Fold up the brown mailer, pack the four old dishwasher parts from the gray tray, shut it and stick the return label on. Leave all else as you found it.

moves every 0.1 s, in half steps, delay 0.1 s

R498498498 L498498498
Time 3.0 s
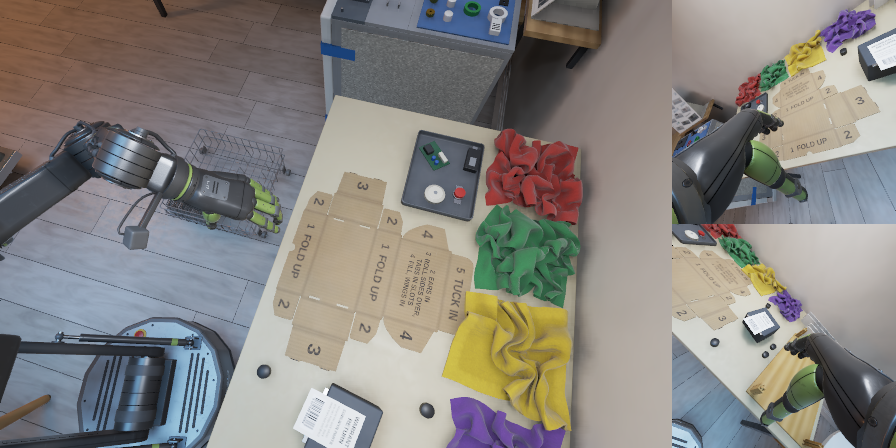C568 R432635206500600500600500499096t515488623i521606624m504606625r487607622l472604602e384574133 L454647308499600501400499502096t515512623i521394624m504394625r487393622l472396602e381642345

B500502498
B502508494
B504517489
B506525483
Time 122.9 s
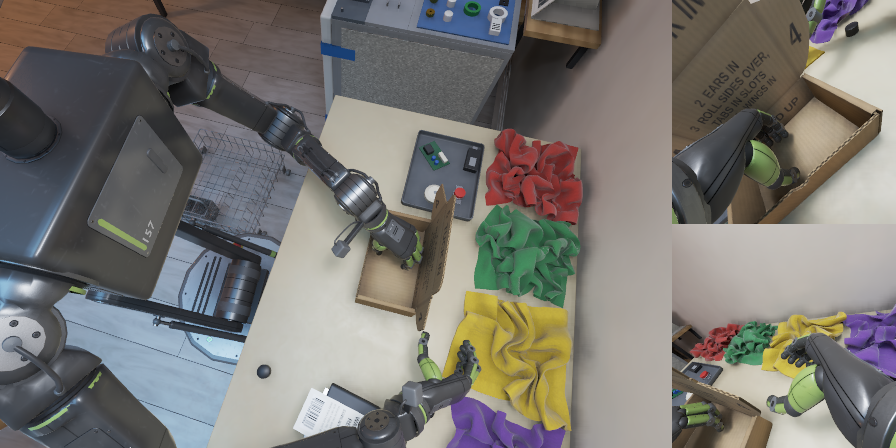C568 R550674260518553583597502477062t515509624i521585625m504586625r488586622l473588609e443650205 L529697308502600499411502545050t515486625i521420626m504420626r488420622l473418609e463669378

R486500533 L498516500
R467498520 L496514500
R459500511e475500480 L496510502
R465502512
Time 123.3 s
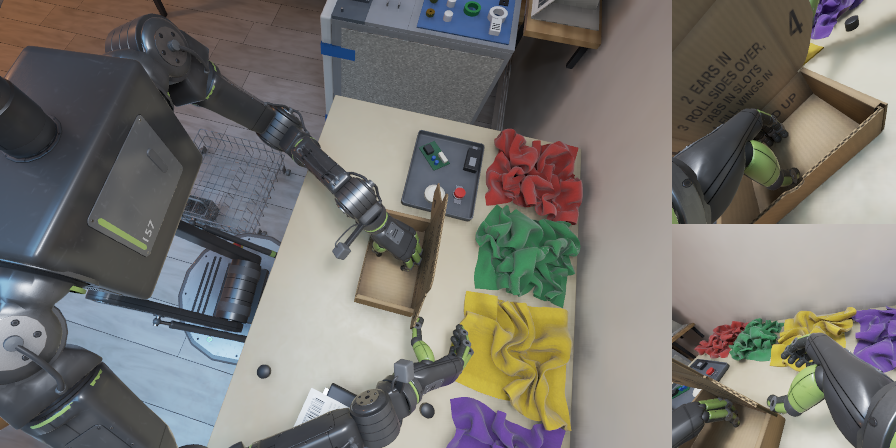C568 R546675266519553583597502477061t514510624i521585625m504586625r488586622l473588609e442651206 L529700308502600498411503545051t514486625i521420626m504420626r488420622l473418609e462670379

R471502516t501498500 L498510502t501499500
R470500524t501497501
R472496532t501494501
R479492541t502491501 L496510504500500498500t502497500m499500500
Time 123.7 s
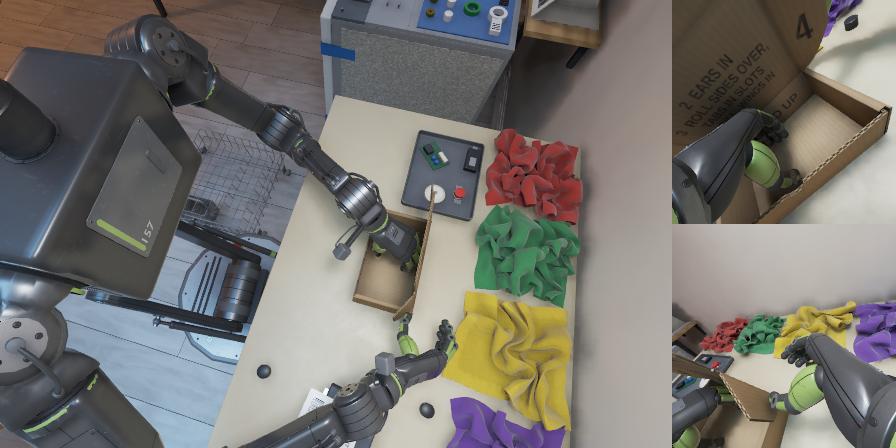C568 R540675269519553583597502477055t513515624i521585625m504586625r488586622l473588609e438652204 L529700307502600499411502545052t514488624i521420626m504421626r488420622l473418609e462670378

R491492548t503489500 Lt502496500
R503490550t505489500
R517490547t505493500 Lt502496500
R529492542 L498510502t502496500
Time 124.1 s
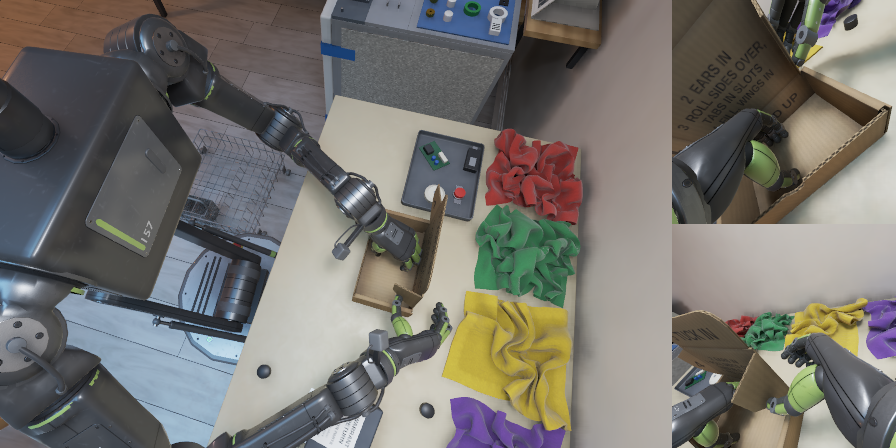C568 R538674278518553583597502477066t514505624i521585625m504586625r488586622l473588609e438654207 L529700308502600499411502545052t515487624i521420626m504421626r488420622l473418609e462670378

R540494535t504499500
R546496525t503502500 Lt502495500
R551498513t502504500
R550502503t501506500
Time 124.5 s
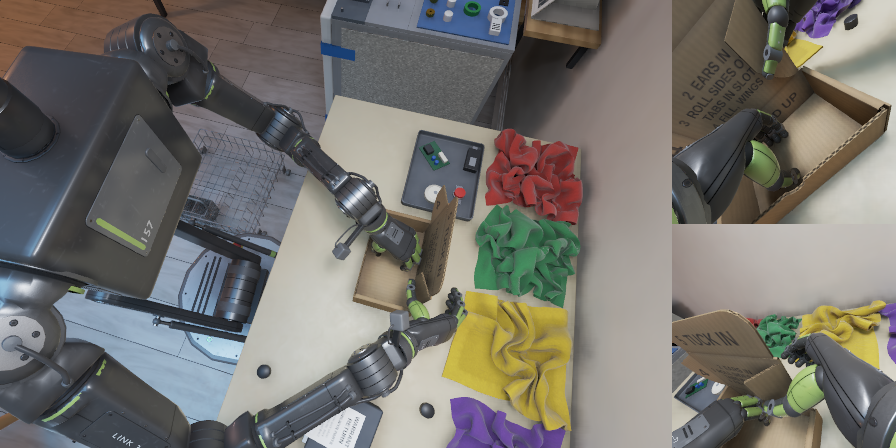C568 R547673284518553583597502478069t516502624i521585625m504586625r488586622l473588609e446655214 L529700308502600499411502545051t515487624i521420626m504421626r488420622l473418609e462670378

R542504495t501506500
R533504492t500507500
R518502493t499508500
R500500498t497510500 Lt501502501
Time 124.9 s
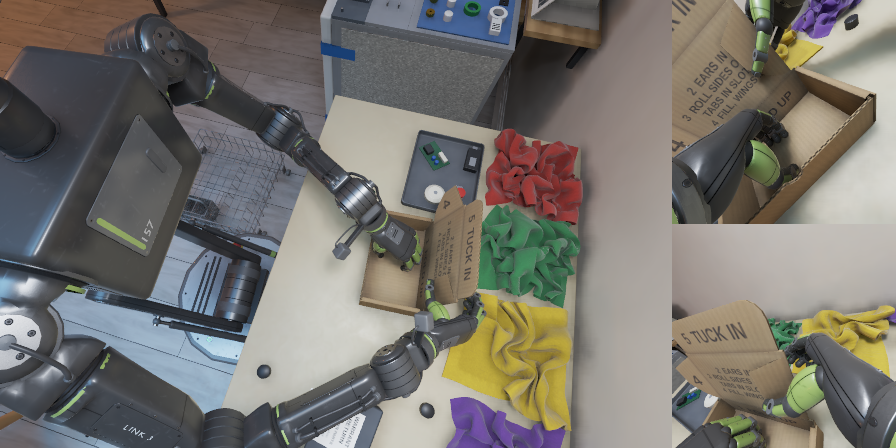C568 R556674283518553583597502478068t519502624i521585625m504586625r488586622l473588609e453652218 L529700308502600499411503545045t516481624i521420626m504421626r488420622l473418609e462670378

R474496504t497511500 Lt501504501
R447494507t496511500 Lt501505501
R432496496e450514461 Lt500506501
R427498479 Lt500507501
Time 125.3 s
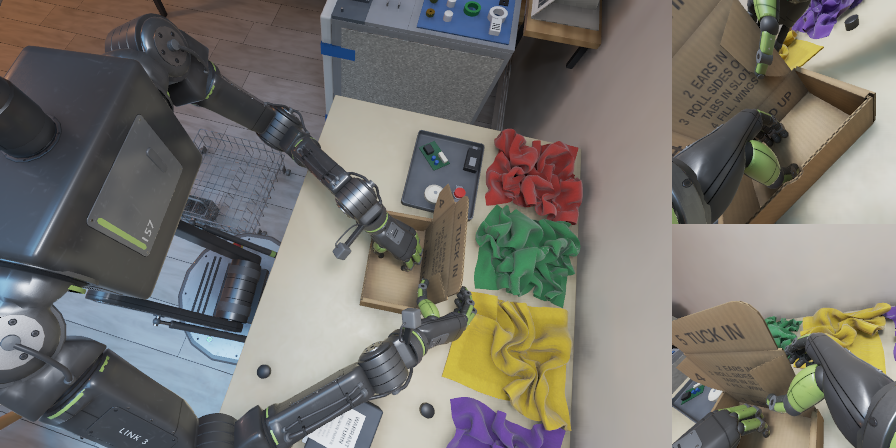C568 R549673284519553583597502477059t515511624i521585625m504586625r488586622l473588609e449654216 L529700308502600499411503545045t516481624i521420626m504421626r488420622l473418609e462670378

R435498456 Lt500508501
R450496441t499500501 Lt500508501
R473494458t500496500 Lt500509501
R489496487t501495500 Lt500509501
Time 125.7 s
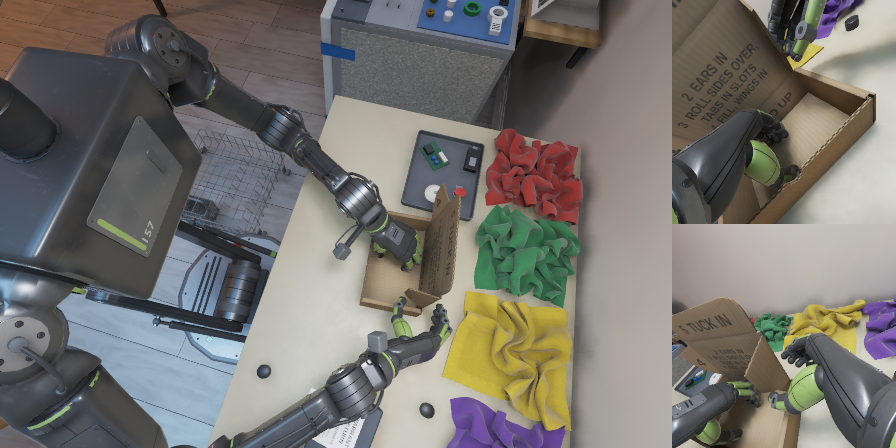C568 R537673274519553583597502477057t514513624i521585625m504586625r488586622l473588609e437654206 L529700307503600499411503545047t515483624i521420626m504421626r488420622l473418609e462670378

Rt501496500
Lt500507500
hold
hold
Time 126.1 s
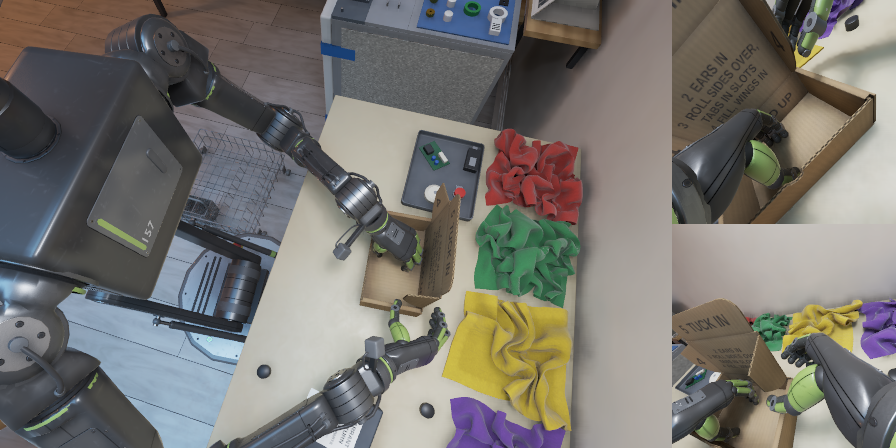C568 R536673274518553583597502477062t515509624i521585625m504586625r488586622l473588609e436653204 L529700307502600499411503545050t516486625i521420626m504421626r488420622l473418609e462670378

R491498487 Lt499509500i500498500m500497500r500497500l500497500
R477498476 Lt500513500i500494500m500494500r500494500
R457498481 Lt499514499
R440498494498500500500 L494506504t499515499l500499500
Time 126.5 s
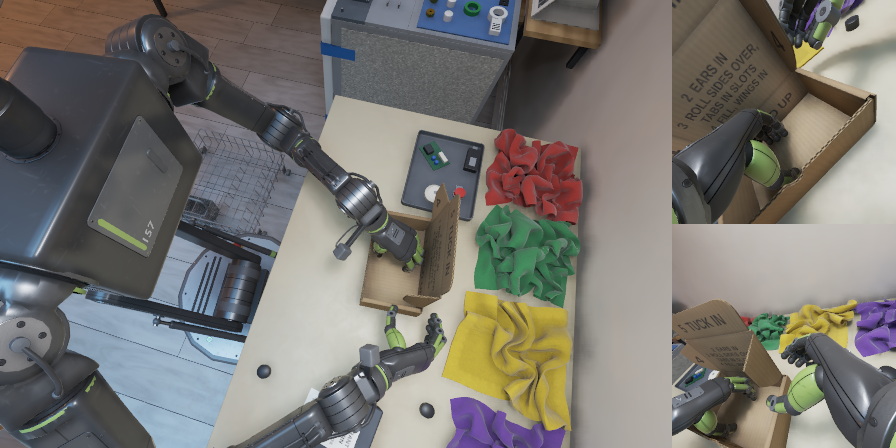C568 R533673271519553583597502477062t515509624i521585625m504586625r488586622l473588609e434652202 L529700307502600499411503545056t515488625i521417626m503417626r488416622l473415609e462670378

R433496508492498499500 L494484504500498500500l500499500
R433494518486496499500 L498452504500496500500t500509499l500499500
R434492526480494501500 L500414506496494500500t501495501i500502500m501501500l500498500
R436492530474492500500 L491398515492490501500t501482501i499506500m501503500l500498500
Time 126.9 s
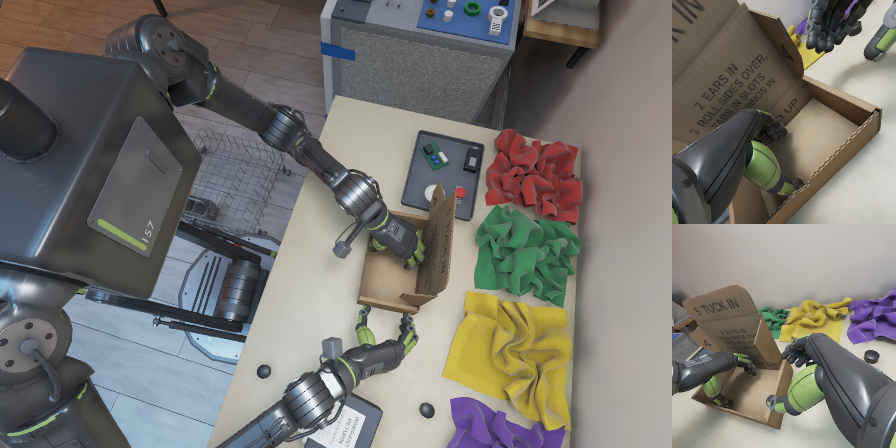C568 R519673272518559579598500479062t515509624i521585625m504586625r488586622l473588609e424653198 L529693308502600499410502543071t515501624i521415626m504415626r488415622l473414609e463669378

R441492536468490500500 L467418548480488507500t500494501i499500500m500499500
R451494541464490500500 L451450581467488514500i500499500m500499500
R472496554460492501500 L467476608459490517500t500503500i500497500m500498500
R498498566458492503500 L500488620453492517500
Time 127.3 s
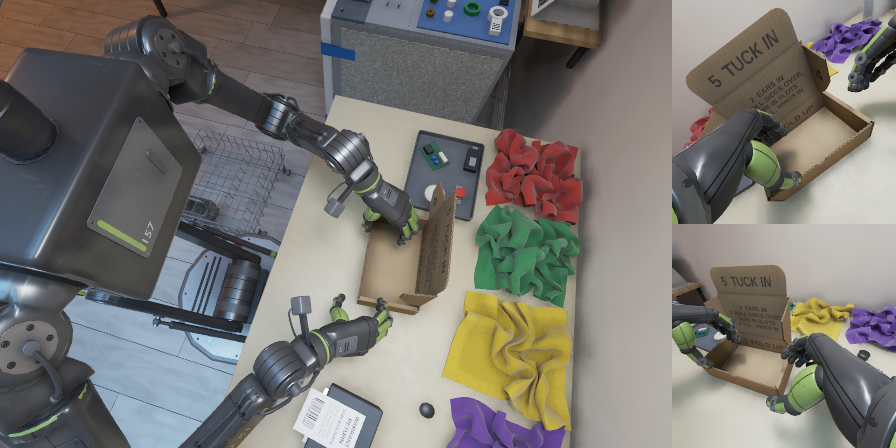C568 R508673279513577563599495485062t515509624i521585625m504586625r488586622l473588609e423654198 L522678319496598480406503535062t515493625i521416626m504415626r488415622l473412609e460669385

R513502569456492505500 L524496622453494515500
R520506567456492505500e603498575 L541498615453494513500
R520506565456492505500 L566496589455494515500
R522506562458492505500 L592496558457494517500
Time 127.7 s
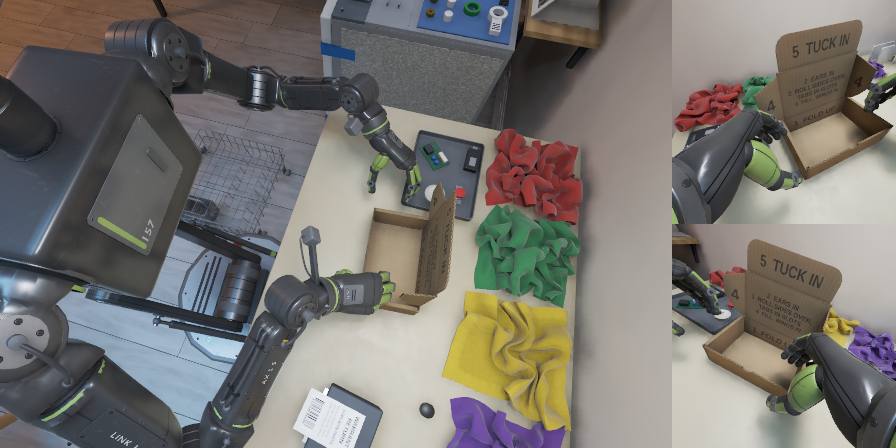C568 R511674293508593536600494492062t515509624i521585625m504586625r488586622l473588609e442656212 L528677343488584448404504528062t515492625i521415626m504415626r488415622l473412609e447666403

R535508548464494504500 L608496529459496517500
R550510531470494502500 L613496511461496515500
R555510518476494502500 L608496501469496514500
R553508510482496503500 L601498495475496512500
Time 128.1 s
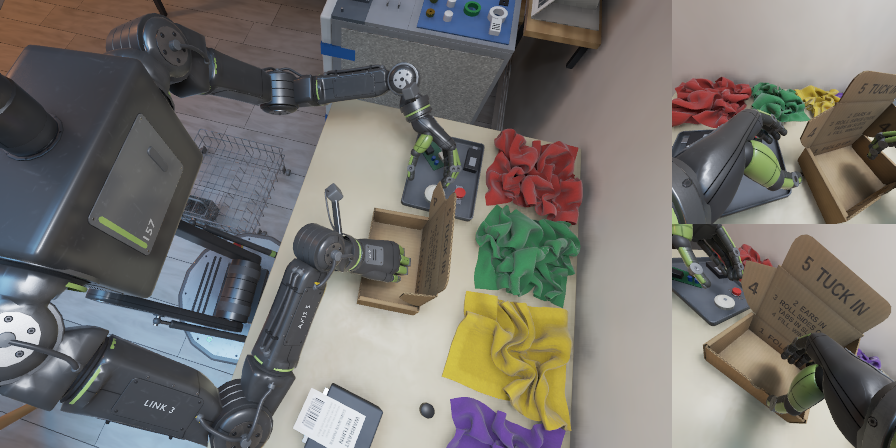C568 R520677301504599510600496498062t515509624i521585625m504586625r488586622l473588609e458653229 L552676348481562424403501525062t515492625i521415626m504415626r488415622l473412609e461662398

R546506505488498501500 L583496485483496509500
R538506504490498501500 L566496474494498504500
R524504502492498499500 L540498477
R510500501 L515498487
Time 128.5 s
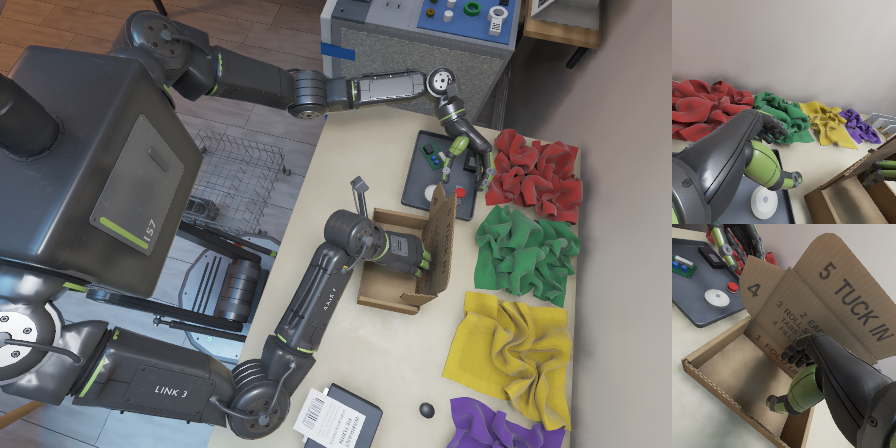C568 R530679303502600500600498500062t515509624i521585625m504586625r488586622l473588609e466648237 L569675344479552418403498524062t515492625i521415626m504415626r488415622l473412609e481651386

hold
hold
hold
hold
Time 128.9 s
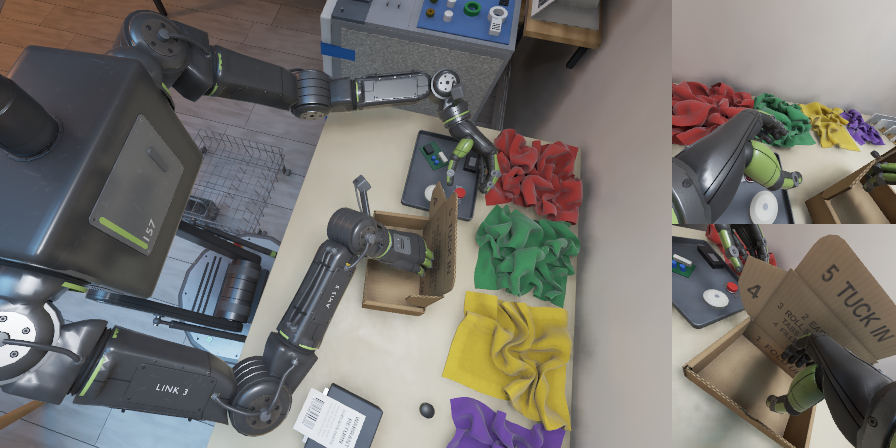C568 R531679303503600500600497500062t515509624i521585625m504586625r488586622l473588609e466648238 L570676344479553418403498523062t515492625i521415626m504415626r488415622l473412609e482650385

R498498496
R496500494 L496498496
L496496496
hold
hold
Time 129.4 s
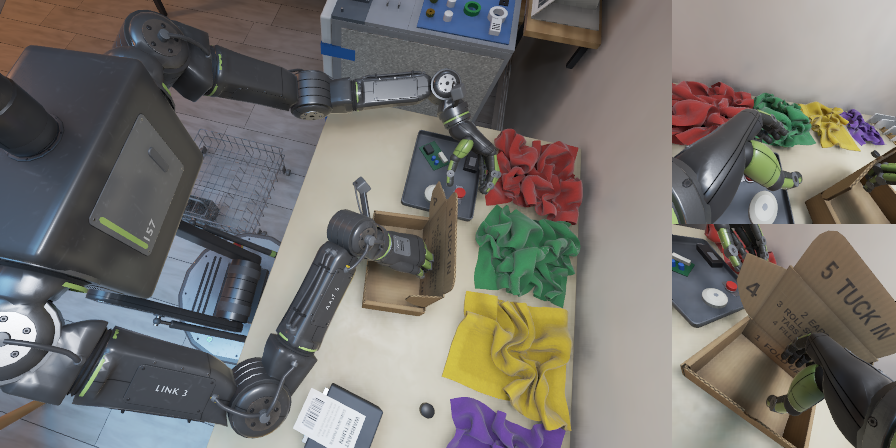C568 R530679302503600500600497500062t515509624i521585625m504586625r488586622l473588609e465648237 L570676344479553418403498523062t515492625i521415626m504415626r488415622l473412609e481651385

R498500500t500501500i500498500m500499500r500499500 L496498500
R498518500500498500500t500505500i500494500m500495500r500495500l500496500 L486498501500494500500
R496542498500496500500e490510495 L474500500500490500500
R496568496500494500500t501500500i500499500m500499500r500496500l500495500e484518493 L471502480500492500500
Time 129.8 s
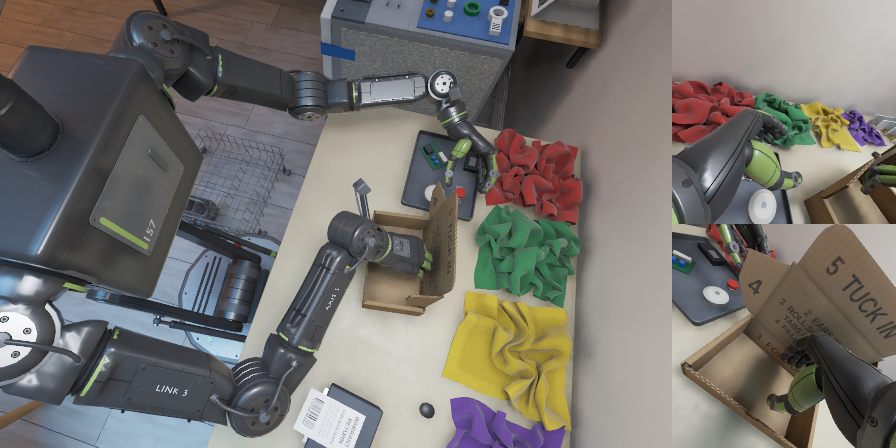C568 R531683302502600500600498501056t515511624i521582625m504583625r488583622l473585610e465648237 L568676344481553417402498521062t515492625i521415626m504415626r488415622l473412609e480652386

R496580498502492500500t500507500i500496500m500498500e480524497 L479502457
R496562496t500502500i500499500 L486504443
R498532496500498498500t500507500i500496500m500497500 L485502447
R498516498t500499500i500501500m500499500 L472502470
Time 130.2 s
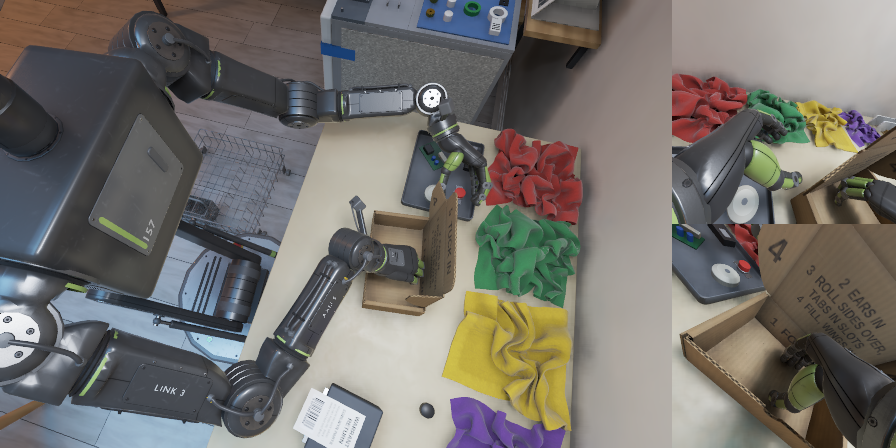C568 R530697302502600500600498505049t515516625i521579625m504580625r488580622l473582610e461653236 L565677335483553417402498518062t515492625i521415626m504415626r488415622l473412609e474658385

R496512500t500498500 L458500493
R496514500 L458500505
L464502502498500500500
R496514498 L466502496t500503499
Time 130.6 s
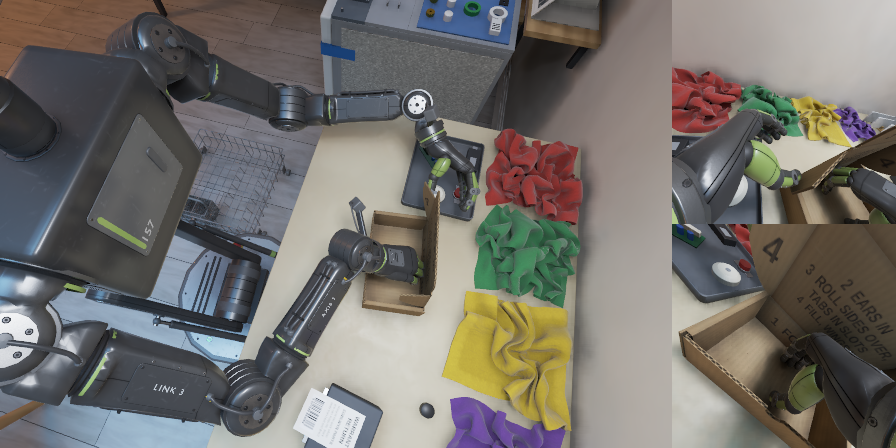C568 R530697302503600500600497506048t514515624i521579625m504579625r488580622l473582610e461653237 L557677334484553417402498518058t515488625i521415626m504415626r488415622l473412609e468663386

Rt502498500 L465500490t500505499
L463496482t500509500
Rt503498501m500502500 L466492474t501512500
Rt504498501m500503500 L472492462t502513500
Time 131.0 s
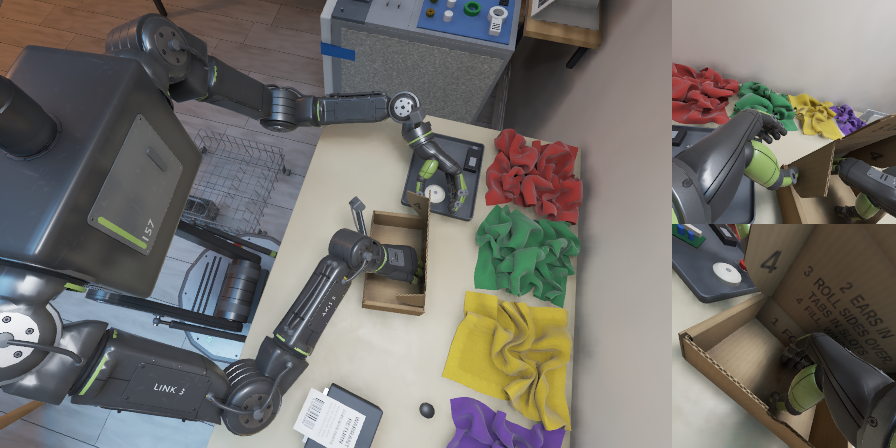C568 R531697302503600500600497506049t513515624i521579625m504578625r488580622l473582610e461653237 L551677332484553417402498517056t513486624i521415626m504415626r488415622l473412609e462666388

L483492453t503510500
R496514496500500500500 L499492452
Rt504497501m500503500 L511490453t503502500
Rt504497501 L523492455t503500500
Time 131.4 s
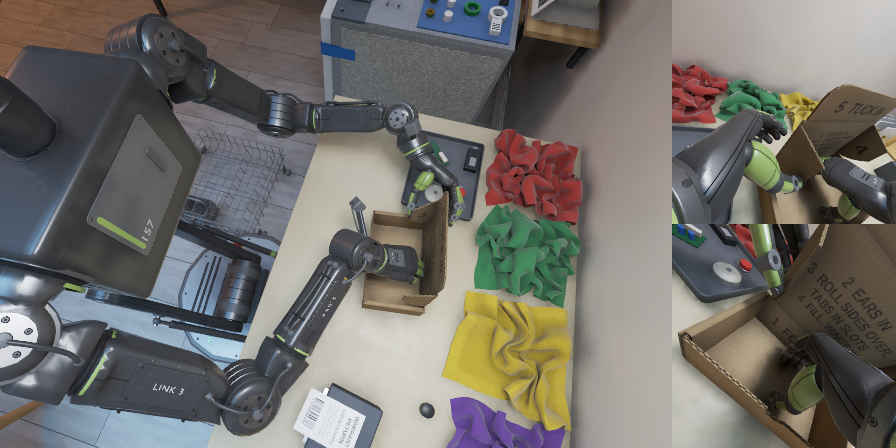C568 R531697302502600500600498506049t514515624i521579625m504579625r488580622l473582610e461653237 L549676323484553417402498518068t514498624i521415626m504415626r488415622l473412609e461668386

Rt505497501 L533496460t503498500
L540498467t502496501
L544500475t502495501
L541502485t502494501
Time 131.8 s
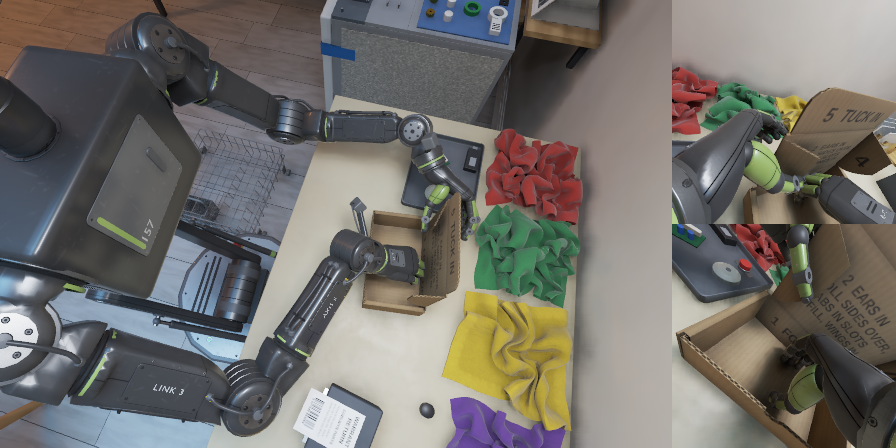C568 R531697302502600500600498506050t515514624i521579625m504580625r488580622l473582610e461653237 L556675315483553417402498518067t515497624i521415626m504415626r488415622l473412609e468666379

L534504494t501493500
Rm500499500 Lt500492500
Rm500498500 L500500500t500490500
L472496504t499489500
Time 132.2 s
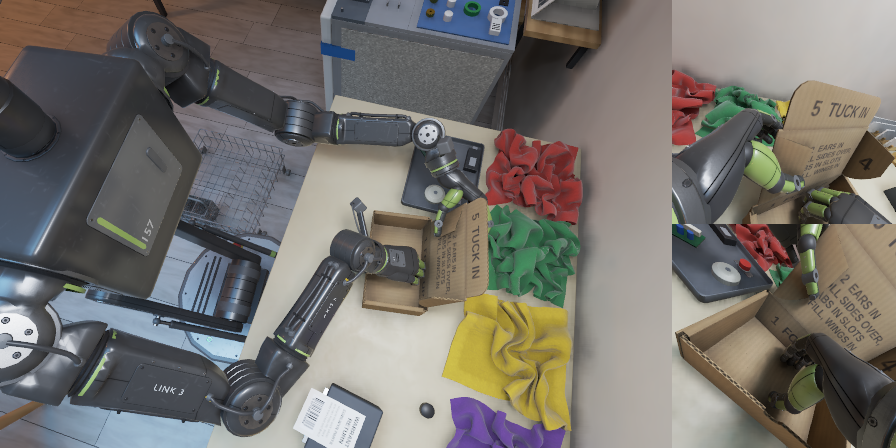C568 R531697302502600500600498506051t515514624i521579625m504581625r488580622l473582610e461653237 L562676314483553417402498519068t517498624i521415626m504415626r488415622l473412609e474662375

L447494513t499489500
L438496530t499490500
Rt504498501 L443498548
L459498567t499497500
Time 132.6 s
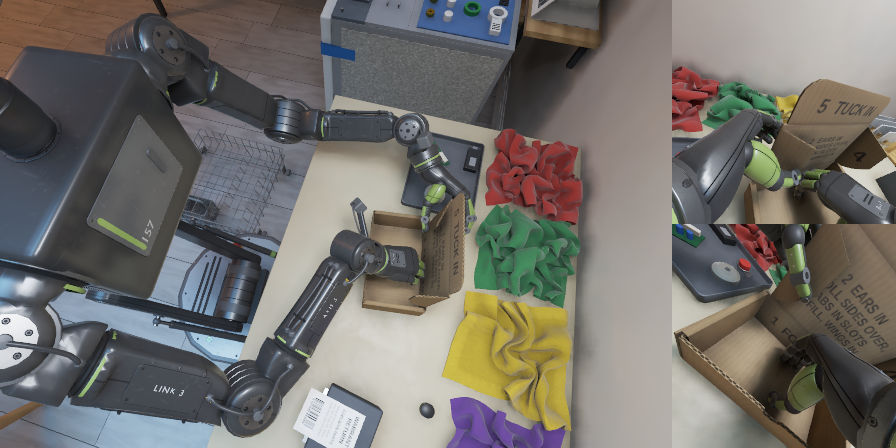C568 R531697302502600501600498506050t515514624i521579625m504579625r488580622l473582610e461653237 L552675318484553417402498518057t516487624i521415626m504415626r488415622l473412609e466667380

L477496573t499500500
L491496549t500504500
L497498518t500505500
Lt500505500
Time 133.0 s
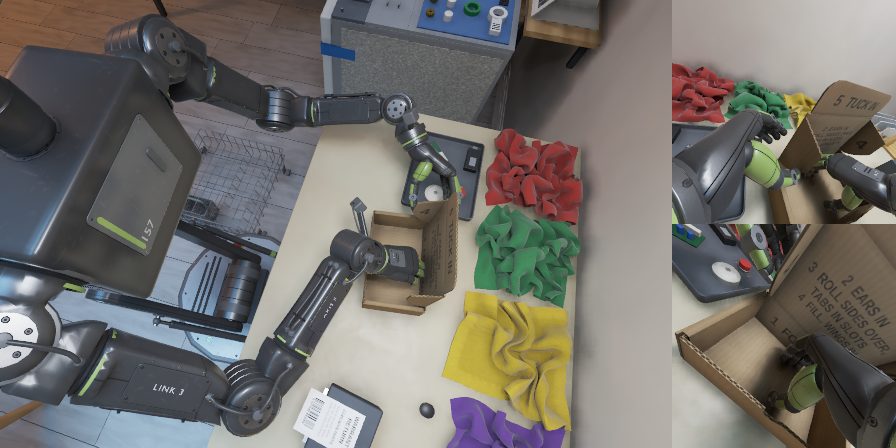C568 R531697302502600500600498506050t515514625i521579625m504579625r488580622l473582610e461653237 L548675330484553417402498518059t515489624i521415626m504415626r488415622l473412609e460668389

hold
hold
Rm500501500
Rt503498500
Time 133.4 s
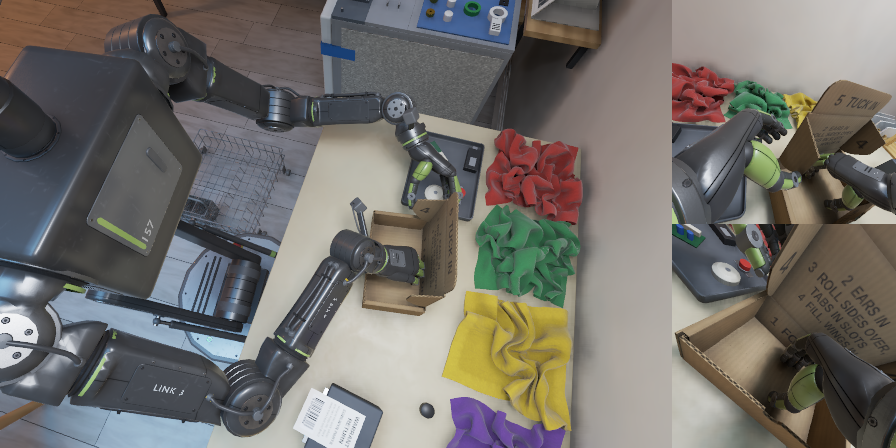C568 R531697302502600500600498506050t515514625i521579625m504579625r488580622l473582610e461653237 L548675330484553417402498518061t515491624i521415626m504415626r488415622l473412609e460668389

R492498499 L498498506
R494470500 L495496518
R492430499 L486494531508502497500
R484398497502500498500t498501500 L475494538523504491500
R456406491504502500500e508476472 L471494538531506490500
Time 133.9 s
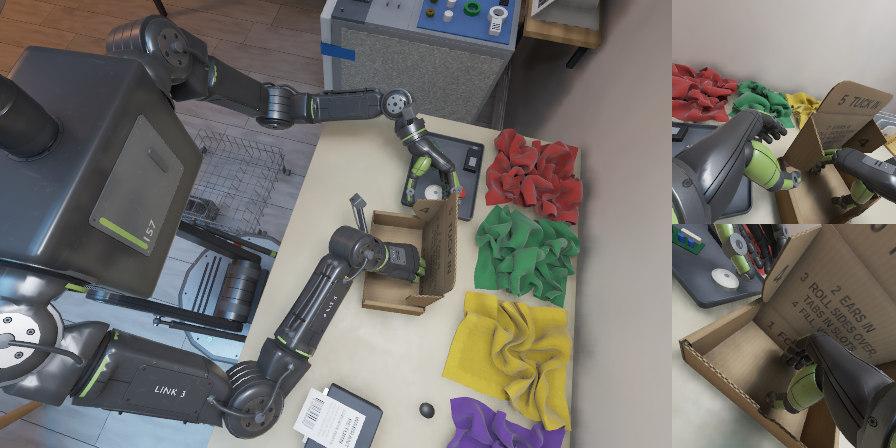C568 R530690302502600500600498506052t518513625i521579625m504580625r488580622l473582610e462651236 L547675334484555418402498518061t515492624i521415626m504415626r488415622l473412609e459667392

R421432481508504503500t498501500e487494457 L470494534535508488500
R413462454514504503500e460510433 L468496528537508488500
R427480421518504501500e438514410 L468496526537508488500
R449488396518506501500e425504395 L470494526535508486500
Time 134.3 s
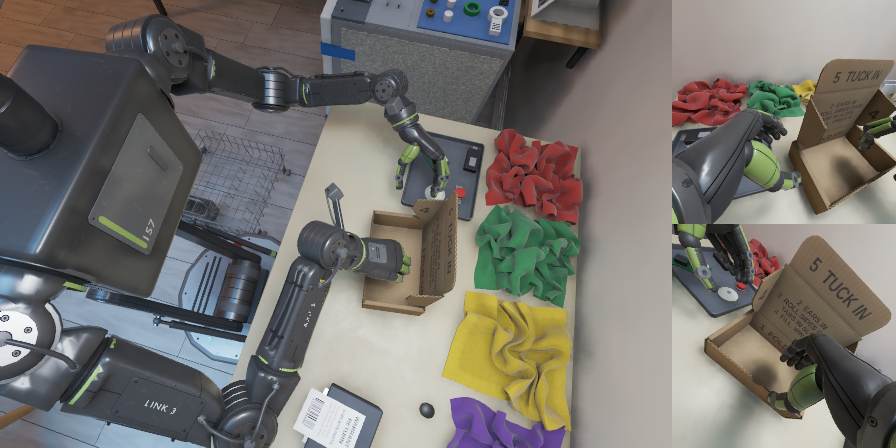C568 R517675298502600506600498504051t516514625i521579625m504580625r488580622l473582610e459650226 L541675343485575435403501523061t515492624i521415626m504415626r488415622l473412609e456664401

R468492384518506499500e415490392 L470496528535508486500
R490490383524506500500e409478396 L468498528537508488500
R509484386532508500500 L468498528537508488500
R539472400540512499500 L470498528537508488500
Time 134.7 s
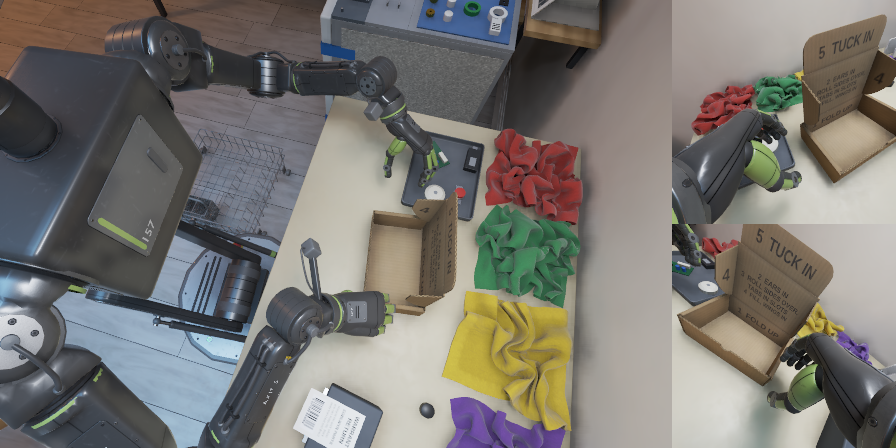C568 R509673275503598521600497499051t516514625i521579625m504580625r488580622l473582610e441648203 L535675350490591459405503530061t515492624i521415626m504415626r488415622l473412609e454660409

R567462422550514499500 L470498530537508488500
R576460445550514499500 L472500526531506490500
R563466460540514499500 L479500521525506492500
R538478476524510500500 L485498513516504495500
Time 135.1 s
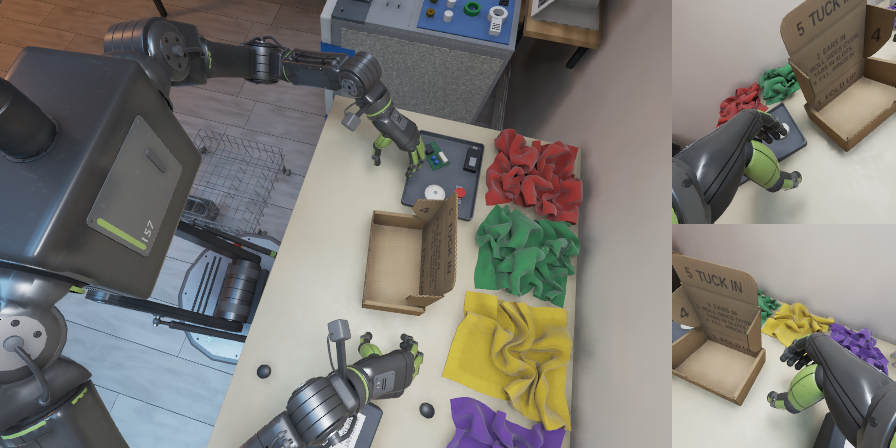C568 R522666259506585552599499490051t516514625i521579625m504580625r488580622l473582610e432643194 L529675357497599484407503536061t515492624i521415626m504415626r488415622l473412609e451655415

R513490491510504499500 L492498505
hold
hold
hold
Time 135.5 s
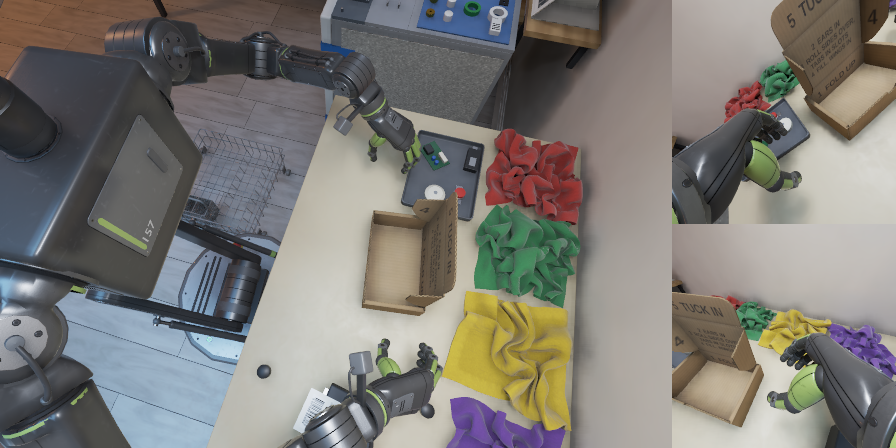C568 R527663256509579561599500486051t516514625i521579625m504580625r488580622l473582610e432644194 L527675359499600492407502537061t515492624i521415626m504415626r488415622l473412609e450654417

hold
R498500502
R498500504
hold
hold
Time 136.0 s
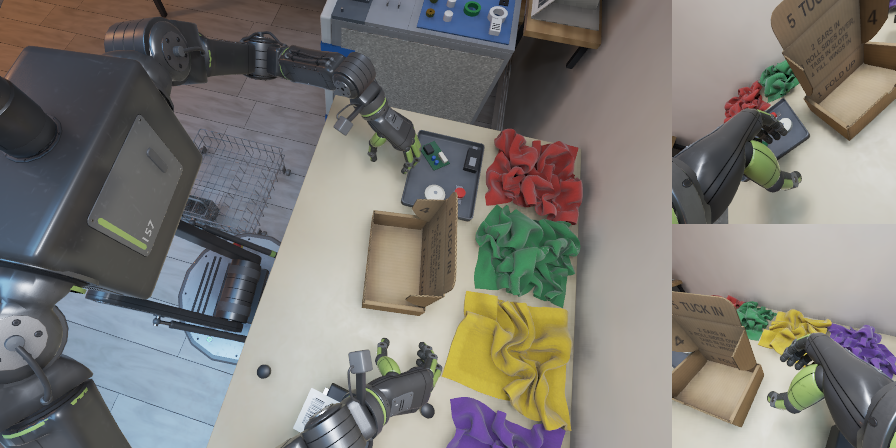C568 R527663256509579561599500486051t516514625i521579625m504580625r488580622l473582610e432644194 L527675359499600491407502538061t515492624i521415626m504415626r488415622l473412609e450654417

hold
Lt500501500i501498500
Lt500506501i501493501m500496500r500507499l500502501
Lt500513500i502486500m501489500r501531486l502520500
Lt500517499i502486499m502483500r502541467l506544484
Lt500514498i502488498m502484500r502533455l506544460
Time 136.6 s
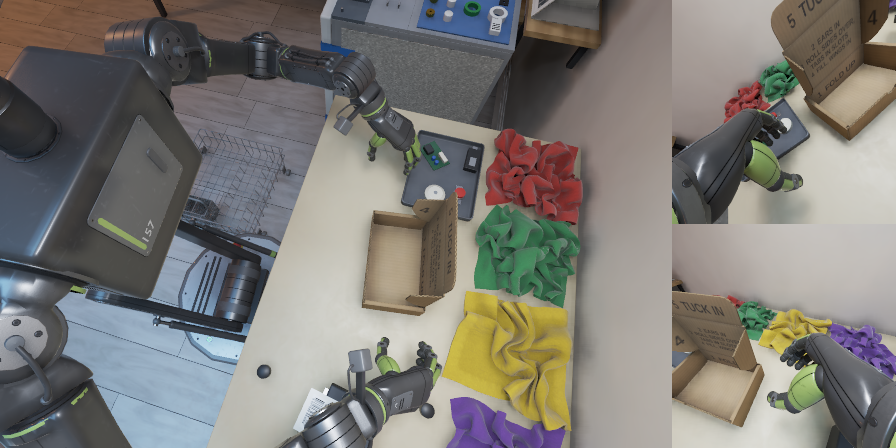C568 R527663256509579561599500486051t516514625i521579625m504580625r488580622l473582610e432644195 L527675359499600491407502537075t515498625i522407626m504410626r488428618l473419610e450654417

Li501493498r501514464l504524456
Lr501503482l500505472
Ll500499490
Li500499500r500500498
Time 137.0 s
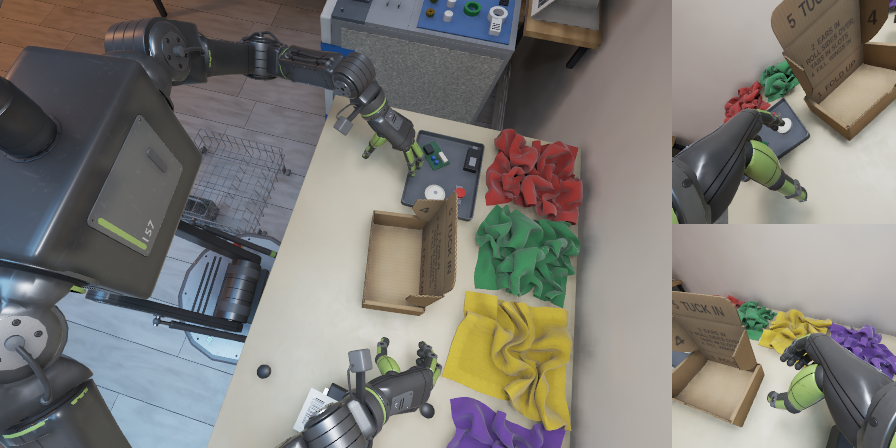C568 R527663256509579561599500486051t516514625i521579625m504580625r488580622l473582610e432644195 L527675359499600491407502537096t515512623i524395624m506394626r490461571l479463565e450654417

Lr500500498l501500498
Lr500500498
Lr500500498
L508500497500502498500t500486501i500514501m500509499r500499498l500499498
L533504490502508498500t500483501i500516501m500512499
L559508482506514498500t500486501i500513501m500511500
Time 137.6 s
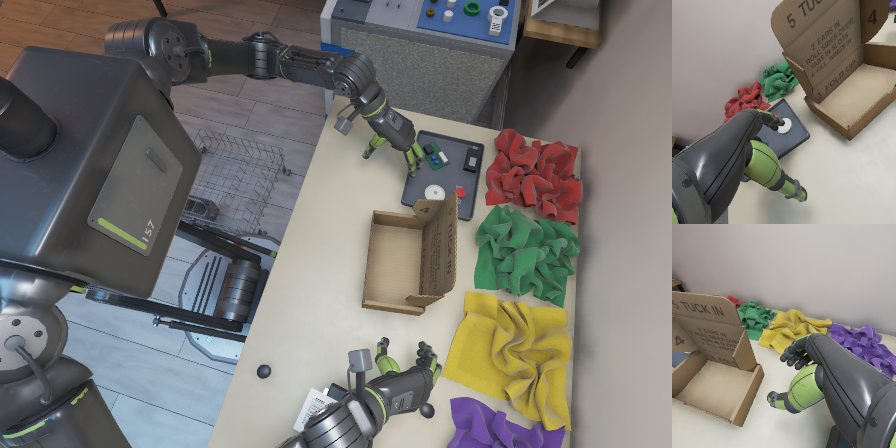C568 R527663256509579561599500486051t516514625i521579625m504580625r488580622l473582610e432644195 L528675359499600491408502538096t515508624i524399625m506397626r490460567l479462561e451654416

L588510476508520497500i500505500m500512500
L604516471508522497500t500495500i500505500m500505500
L608522471508524497500m500505500
L592532474506520496500t501495500
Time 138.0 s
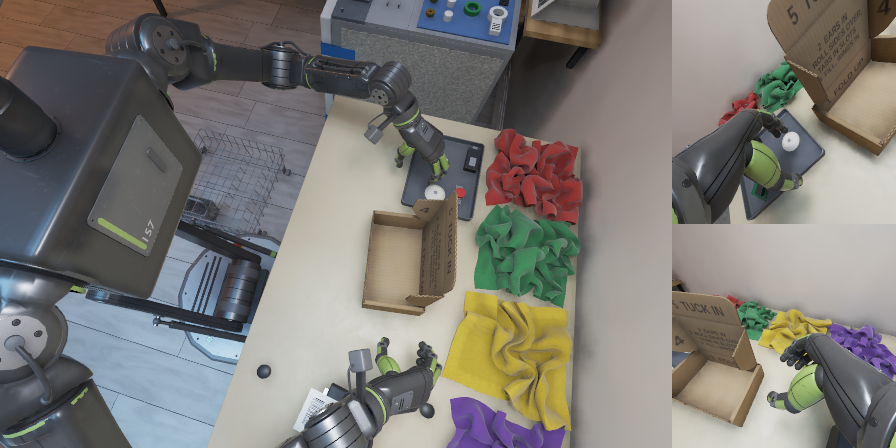C568 R527663256509579561599500486051t516514625i521579625m504580625r488580622l473582610e432644195 L546679354499600496414501550067t515494625i524412625m506412625r490460566l479461560e465653407

L551544485504512496500t500499500
L516546495m500502500
L500526500
L498506502t500501500
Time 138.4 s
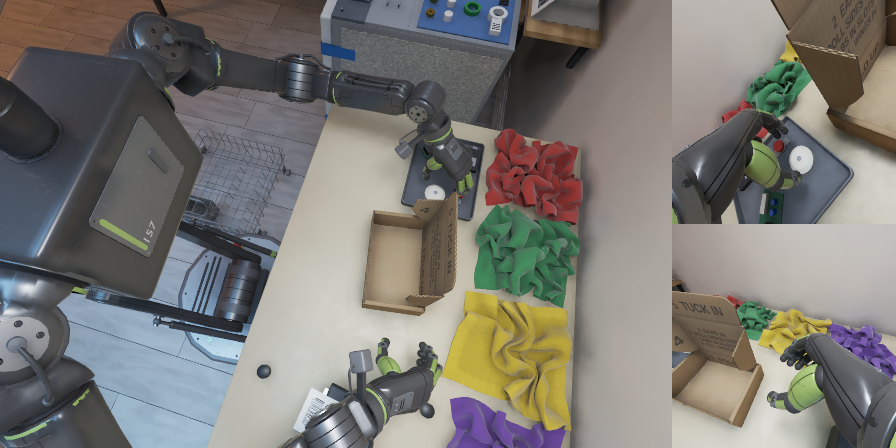C568 R527663256509579561599500486051t516514625i521579625m504580625r488580622l473582610e432644194 L559688350499600500419499559062t515491624i524414625m506414625r490460566l479461560e474652397

hold
hold
L498498500
hold
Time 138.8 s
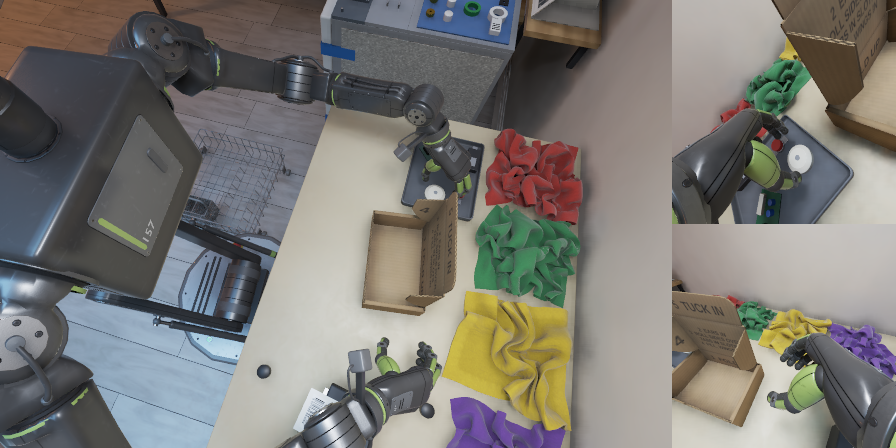C568 R527663256509579561599500486051t516514625i521579625m504580625r488580622l473582610e432644194 L559689350500600500419500559062t515492624i524414625m506415625r490460566l479461560e474653397

hold
L498498502
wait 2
L496504502
L496512502
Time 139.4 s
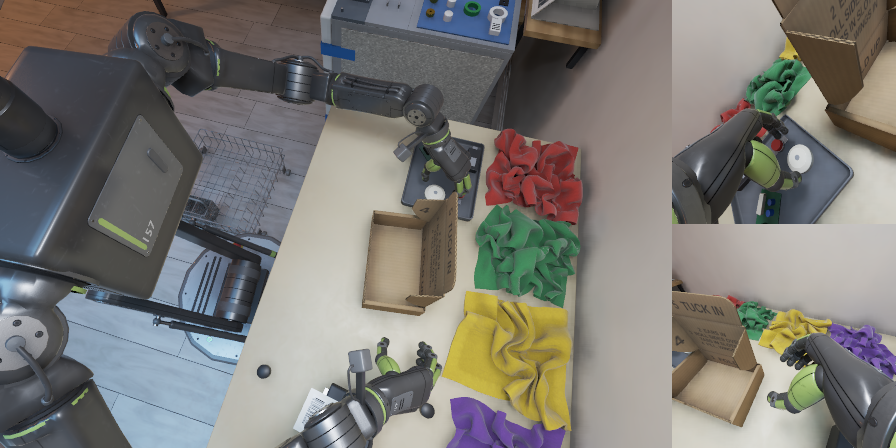C568 R527663256509579561599500486051t516514625i521579625m504580625r488580622l473582610e432644194 L559689351500600500419500559062t515492624i524414625m506415625r490460566l479461560e473653397

L494520504
L494524504
L494526502
L496524500
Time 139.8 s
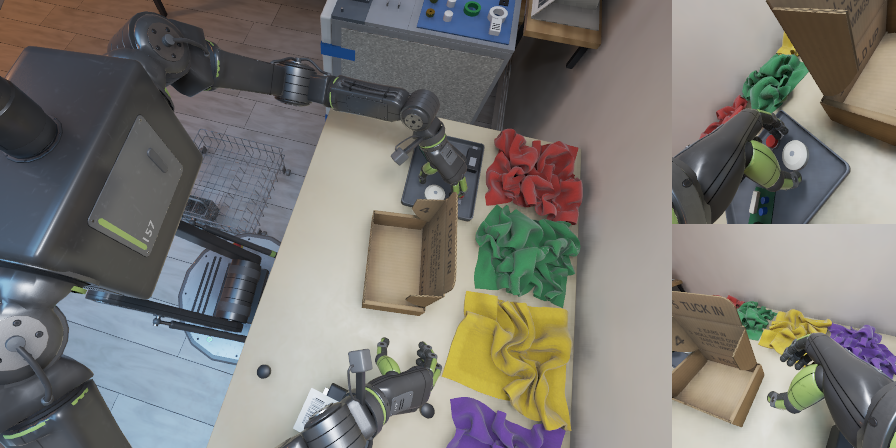C568 R527663256509579561599500486051t516514625i521579625m504580625r488580622l473582610e432644194 L558694351500600500419500559062t515492624i524414625m506415625r490460566l479461560e472654397

L498522500
L500520500
L498512500
hold
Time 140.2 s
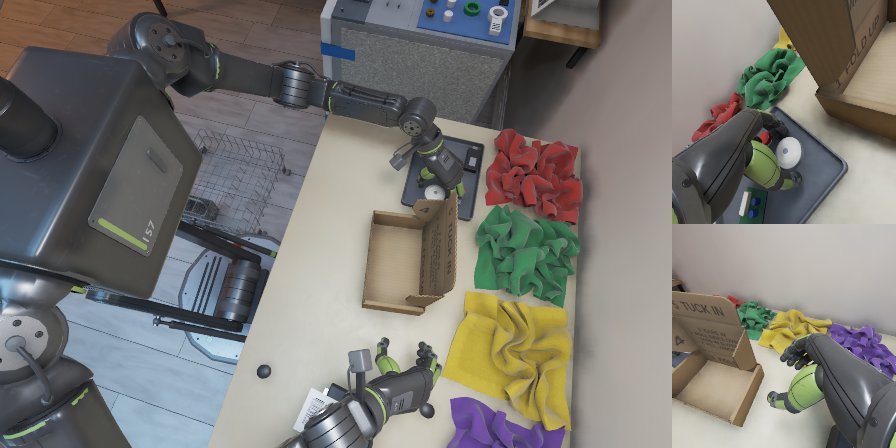C568 R527663256509579561599500486051t516514625i521579625m504580625r488580622l473582610e432644194 L558699351500600500419500559062t515492624i524414625m506415625r490460566l479461560e471656396

L498498500
hold
Lt500494500i500506500m500506500
Lt500488500i500512500m500512500
Lt500498500i500501500m500501500
Lt501493499i500503499m500503499r500500499l500500499
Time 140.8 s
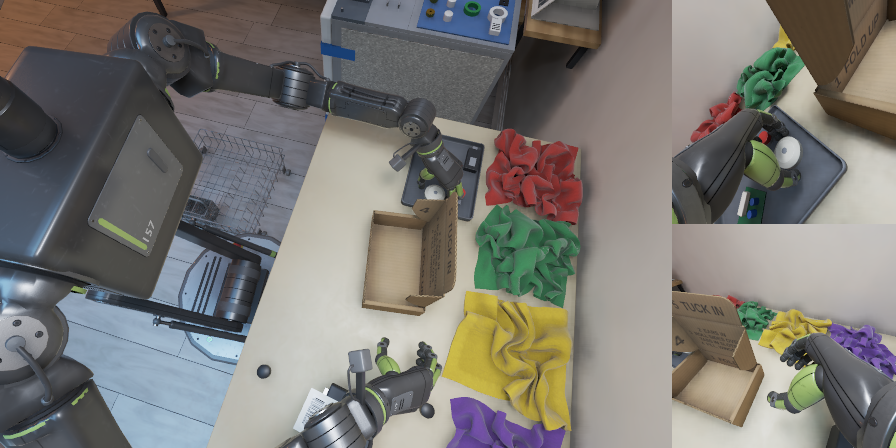C568 R527663256509579561599500486051t516514625i521579625m504580625r488580622l473582610e432644194 L558699351500600500419500559048t515485625i524422625m506422626r490460566l479461560e471656396

Lt501487498i499505499m500506498r500500497l500500497
Lt501483497i499509499m500509498l501500497
Lr500500497
Lt501483497i500509499m500509498r500500497l501499497
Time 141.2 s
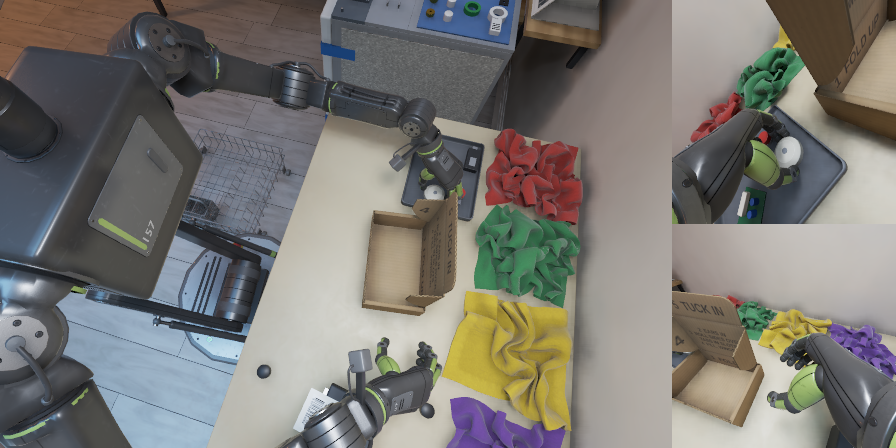C568 R527663256509579561599500486051t516514625i521579625m504580625r488580622l473582610e432644194 L558699351500600500419500559045t515482624i523423625m506422625r490460563l479461557e471656396

Lr500500497
Lr500500497l500500498
L498496500i499508499r500500497l500500498
L498488502
